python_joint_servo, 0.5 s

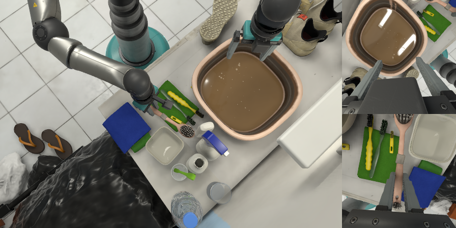R joints 68 -6 -80 67 -117 83 9, 422 151 96, 8 13 -99, 87 -49 0, 17. L joints 9 103 0 108 105 -95 18, 301 409 302, 0 0 -100, 0 -100 0, 80. Torso joints 208. Camera 629 222 963, -22 -1 -98, -7 100 0
right.servo_j([1.179, -0.097, -1.391, 1.163, -2.042, 1.452, 0.162])
right.gripper.move(0.017)
left.servo_j([0.162, 1.792, 0.008, 1.880, 1.832, -1.665, 0.307])
left.gripper.move(0.080)
torso.move(0.208)

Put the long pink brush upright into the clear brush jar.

right.servo_j([1.160, 0.005, -1.368, 1.337, -2.070, 1.399, 0.216])
right.gripper.move(0.000)
left.servo_j([0.163, 1.791, 0.007, 1.881, 1.832, -1.666, 0.307])
